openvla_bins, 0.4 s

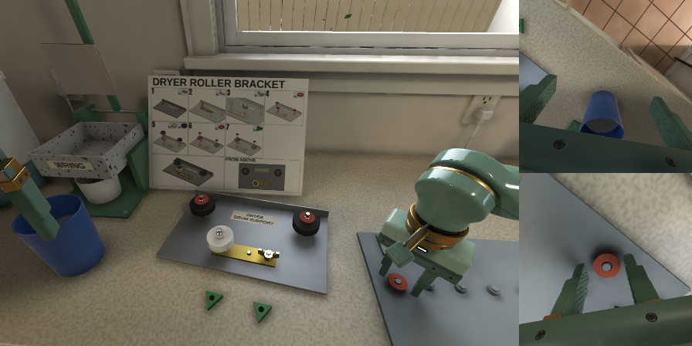R 248 184 420, 0 81 58, -73 -40 55, 43. L -293 71 250, 0 81 59, -95 18 -25, 110. Base. Head -18 36. Camera 1330, 0 -81 -59

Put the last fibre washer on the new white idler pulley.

129 131 131 128 128 128 100 128 128 128 128 128 128 255 128 128 128 128 128
